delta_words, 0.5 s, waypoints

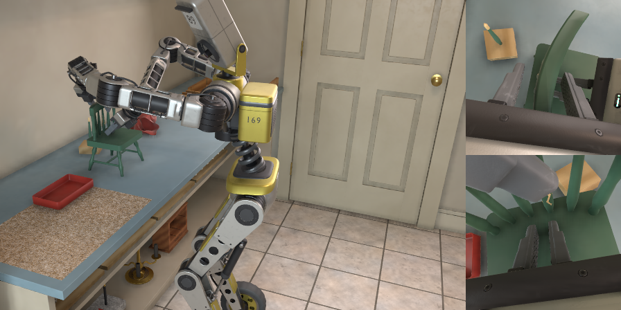R -443 657 1718, -67 70 23, 32 0 95, 15. L -477 572 1738, 17 85 50, 95 0 -32, 50. Base. Camera 798, 1 40 92, 100 -3 0

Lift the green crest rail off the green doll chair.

R down 4 tipaway 0 open 1 L left 1 down 1 tipaway 0 close 39 B500500500
